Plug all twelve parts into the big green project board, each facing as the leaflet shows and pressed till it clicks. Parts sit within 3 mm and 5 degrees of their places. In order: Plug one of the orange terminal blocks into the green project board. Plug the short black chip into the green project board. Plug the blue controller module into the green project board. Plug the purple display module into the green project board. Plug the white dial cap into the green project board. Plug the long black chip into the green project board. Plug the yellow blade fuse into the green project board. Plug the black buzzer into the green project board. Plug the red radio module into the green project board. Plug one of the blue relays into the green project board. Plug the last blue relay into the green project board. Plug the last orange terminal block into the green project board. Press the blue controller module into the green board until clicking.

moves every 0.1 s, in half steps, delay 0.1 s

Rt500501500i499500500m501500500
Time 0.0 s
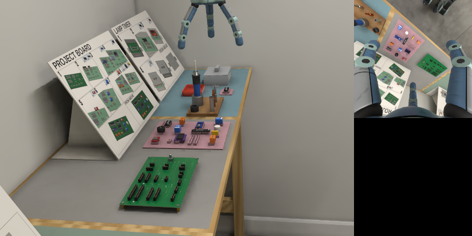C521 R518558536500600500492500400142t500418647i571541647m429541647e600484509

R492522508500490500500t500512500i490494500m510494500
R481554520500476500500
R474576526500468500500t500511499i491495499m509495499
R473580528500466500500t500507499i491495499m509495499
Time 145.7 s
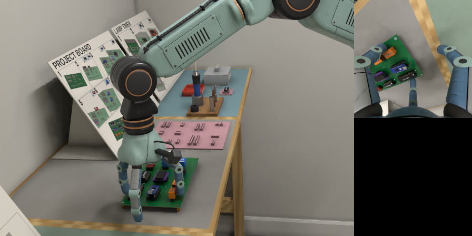C521 R477620449500600500405500469114t500432647i554532647m444533647e553527478

R501508504t500498500i496498500m499499500
R502506506i496498500m499499500
R504504505i496498500
R504504507i496498500
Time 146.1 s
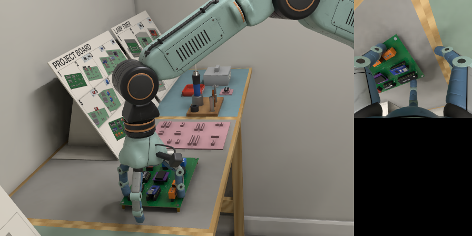C521 R477621450499600501405500469112t500431647i550529647m445534646e553527478

R502504508i496498500
R502504508i496498500
R502504506i496497500
R502504506i496497500
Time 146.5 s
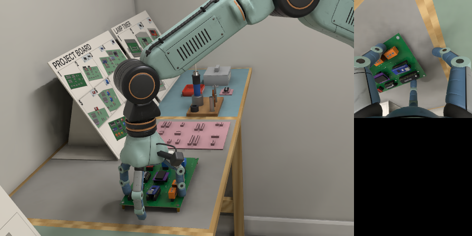C521 R477621451499600501405500469109t500431647i546526647m444534646e553526479

R501504504i496497500
Ri496498500
Ri495498500
Ri495498499
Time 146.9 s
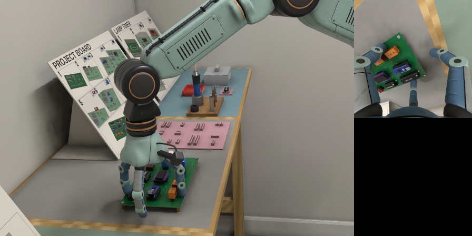C521 R477621451499600501405500469106t500431647i541523647m444534646e553526479

Rt500504500i517510500m499499500
R501502502t500496500i527515500m489504500
R501500502t500494500m487504500
R500494500t500493500m487505500
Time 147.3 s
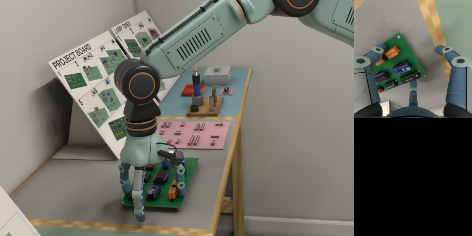C521 R477621452500600500405500469129t500428647i561535647m436537647e553526479

R502488499t500493499m497501500
R502474499499500498500t500498500i501501500m502500500
R499460498m504499500
R498458492t500502500
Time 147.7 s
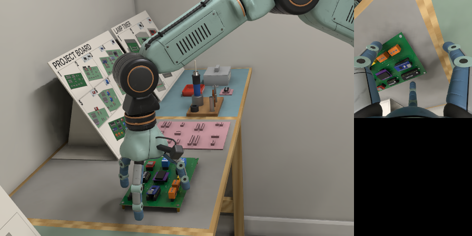C521 R478617452501600500405501469137t500423646i566538647m433538647e554525480

R497462488
R498480492t500501500
R499494496
hold
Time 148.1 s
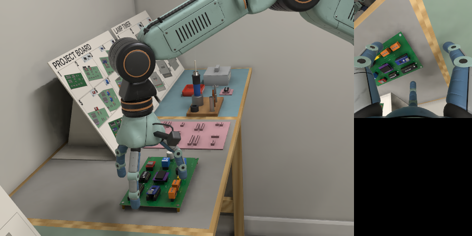C521 R477611450501600500405501469135t500424646i565538647m435538646e555523479

R500500500
Rt500505500i496498500m505497500
hold
Ri496498500m505497500
Rt500502500i496498500m505497500
Rt500502500i496498500m505497500
Rt500502500i496498500m505497500
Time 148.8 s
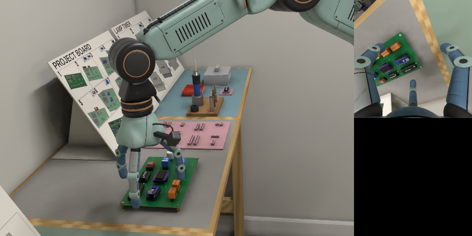C521 R477611450501600500405501469123t500430647i561535647m441534646e555524479

Rt500503500i496498500m505497500
Rt500504500i496497500m505497500
Rt500504500i496497500m505497500
Rt500504500i496497500m505497500
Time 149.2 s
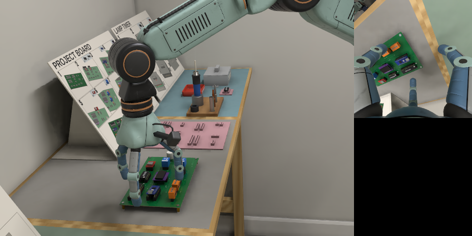C521 R477611450501600500405501469113t500433647i556533647m447531646e555524479

Rt500504500i496498500m505497500
Rt500504500i496498500m505497500
Rt500504500i496498500m505497500
Rt500504500i496498500m505497500
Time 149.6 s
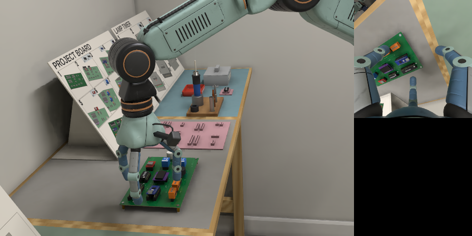C521 R477611450501600500405501469101t500438647i551530647m453528646e555524479

Rt500504500i496498500m505497500
Rt500504500i496497500m504497500
Rt500504500i496497500m504497500
Rt500504500i496497500m504497499
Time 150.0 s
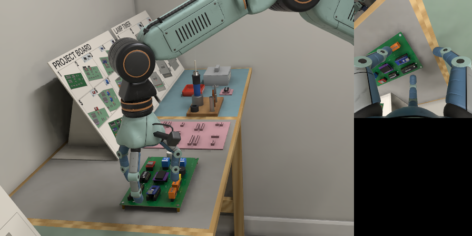C521 R477611450501600500405501469090t500443647i547527647m458524646e555524479

Rt500504500i496498500m504498498
Rt500504500i496498500m505497496
Rt500505500i496498500m505497494
Rt500505500i496498500m505498494
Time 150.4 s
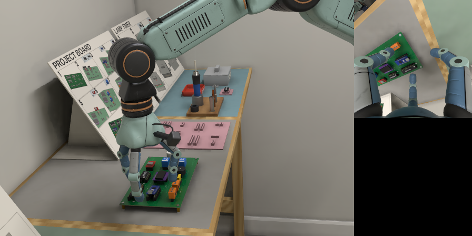C521 R477611450501600500405501469080t500448646i543524647m463521644e555524479

Rt500505500i496498498m504498494
Rt500505500i496498497m504498494
Rt500505498i496498496m504498494
Rt500505497i495497494m504498496
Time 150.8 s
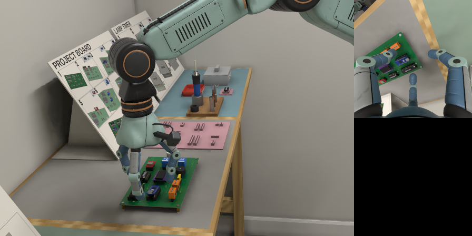C521 R477611450501600500405501469066t500455646i537521644m470517636e555524479

Rt500506495i495497494m504498498
Rt500505494i496498494m504497499
Rt500504494i496498494m505497499
Rt500504494i496498495m504497500
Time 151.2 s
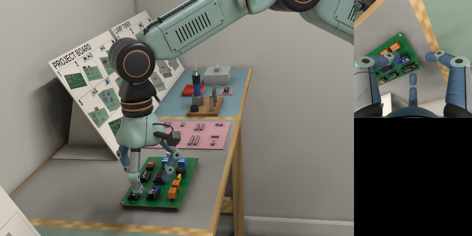C521 R477611450501600500405501469053t500462640i531518637m475515633e555524479

Rt500504495i496497496m504498500
Rt500504495i496497498m504498500
Rt500504497i496498499m504498500
Rt500504498i495497500m504498500
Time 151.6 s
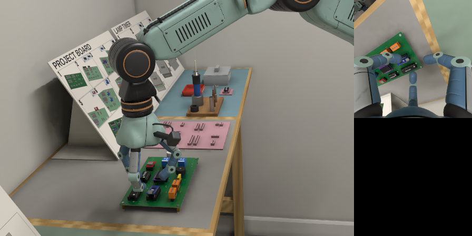C521 R477611450501600500405501469043t500466634i527515633m479512632e555524479

Rt500504499i495498500m504498500
Rt500503500i496497500m504497500
Rt500502500i495497500m504497500
Rt500506500i496497500m504497500
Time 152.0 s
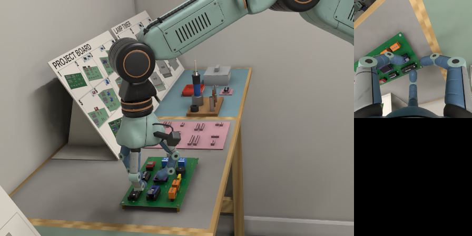C521 R477611450501600500405501469033t500471632i521513633m484510632e555524479

Ri495498500m504498500
Rt500506500i495497500m504498500
Rt500505500i495497500m504498500
Rt500505500i495497500m504498500
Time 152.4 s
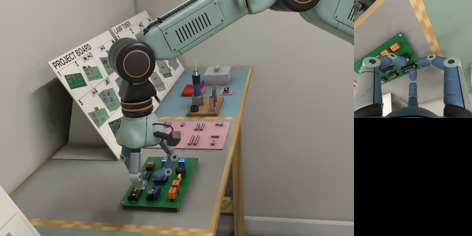C521 R477611450501600500405501469020t500478633i515509633m489507633e555524479

Rt500505500i495497500m504498500
Rt500505500i495497500m504497500
Rt500505500i495497500m504497500
Rt500505500i495497500m504498500
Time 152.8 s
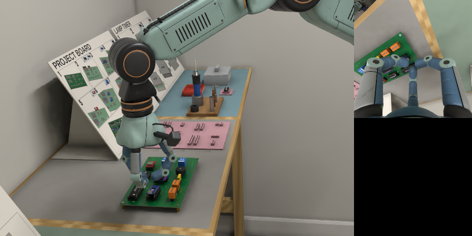C521 R477611450501600500405501469009t500483633i511506633m492504633e555524479

Rt500505500i495497500
Rt500505500i495498499
Rt500505500
Rt500505500
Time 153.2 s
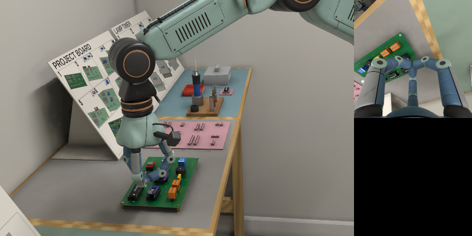C521 R477611450501600500405501469000t500490633i507504634m494503634e555524479

Rt500505500
Rt500502498i495497496m505498497
Rt500506495i489493491m510494492
R500504500t500511491i483490485m516491486
R499528498t500514489i480489481m519489482
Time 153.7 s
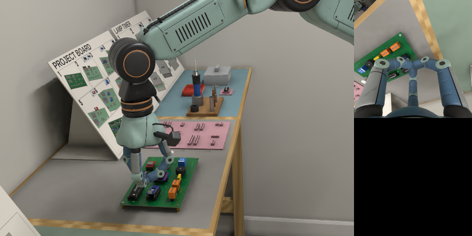C521 R477611450501600500405501469000t500492633i506504634m494503634e555524479

R499552498t500513490
R498550499
R498536501
R499520502
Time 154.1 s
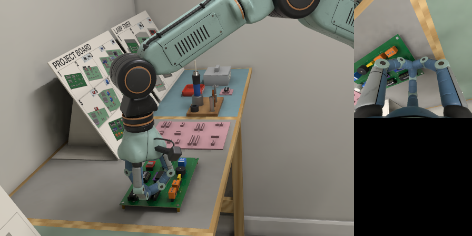C521 R477619449501600500405501469000t500493632i505503633m495502633e553527478

R502508506
R502502506
R502500506
R502500508t500512491i483490484m517491485
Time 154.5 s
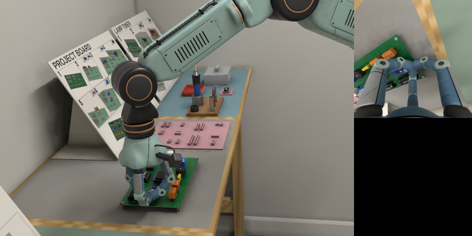C521 R477622450501600500405501469000t500493632i505503633m495502633e553527479

R503500510t500513490i481489482m519490483
hold
R503502510i481489482
hold
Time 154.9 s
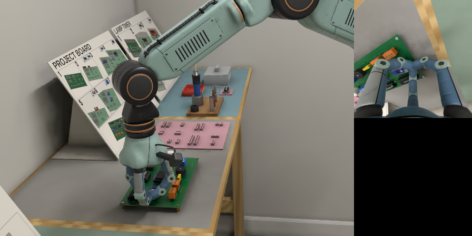C521 R477621450501600500405500469000t500494632i505503633m495503633e553527479

hold
R503504512
R501506512501500502500
R501508512
R501510512
hold
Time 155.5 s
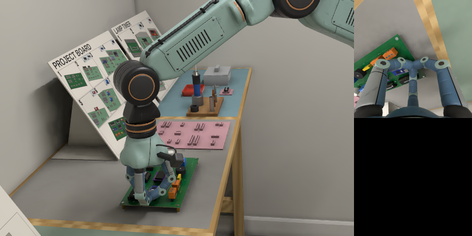C521 R477621450499600500405500469000t500494632i505503633m495503633e553526479

hold
R500508508
R499506504
R498504501
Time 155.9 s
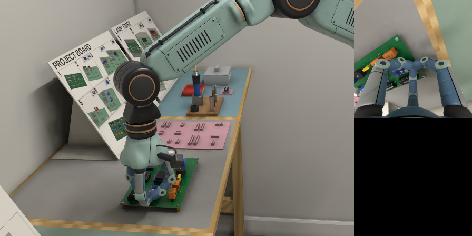C521 R477622450500600501405500470000t500494632i505503633m495503633e553527479

R499498498
R499486498
R500474500
R500480500
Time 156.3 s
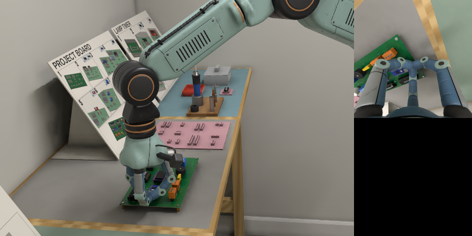C521 R477620450500600501405500470000t500493632i505503633m495503633e553526479

hold
R499500498
hold
hold
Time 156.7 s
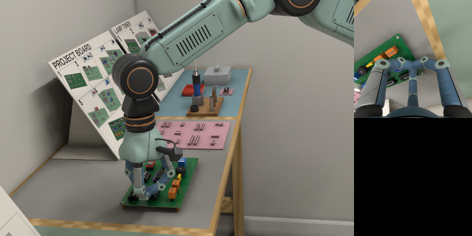C521 R477618450500600500405500469000t500493632i505503633m495503633e554526479

hold
R504498515
R506494529499500498500
R506494538
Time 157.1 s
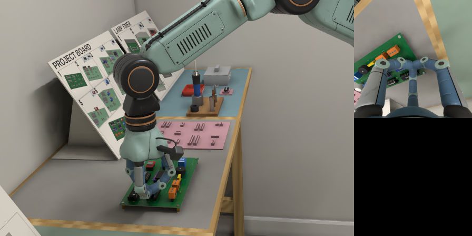C521 R478618452500600500405500469000t500493632i505503633m495503633e554525479

R506500538
R505506526
R502508514
R502512506
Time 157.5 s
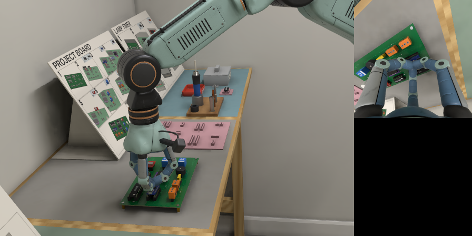C521 R479618459500600500405500469000t500493632i505503633m495503633e555522483

R501516502
R499518498
R501520498
R502524499
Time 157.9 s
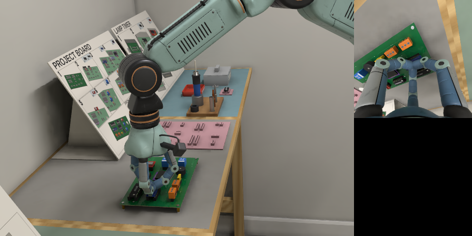C521 R479620459500600500405500469000t500493632i505503633m495503633e554523483

R502526499
hold
hold
R502512499
R502504499
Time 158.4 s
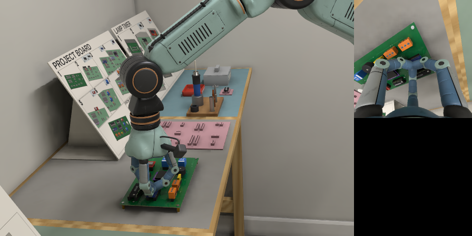C521 R479621459500600500405500469000t500493632i505502633m495502633e554523483

R502502499
R501500498500500500500
hold
R500500500
